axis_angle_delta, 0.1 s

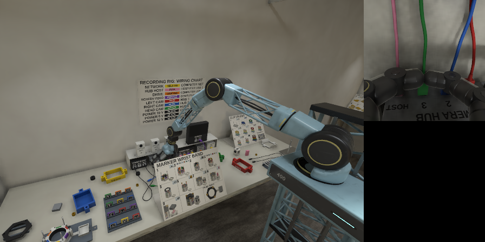R 372 -774 824, 14 -12 -98, 99 6 14, 0, tips 0 -12 159, 30 116 164, 0 9 161, -30 115 164. Base. Camera 783 259 1636, -42 -82 -39, -90 43 5

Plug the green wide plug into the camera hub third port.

position: 0.1 -0.7 0.1; rotation: -0.68 -0.60 0.42 0.2; thumb: 0.0 0.5 -0.3; index: 0.0 -0.3 0.2; middle: 0.0 -0.8 -0.4; ring: 0.0 -0.3 0.2
base: 0.0 0.0 0.0
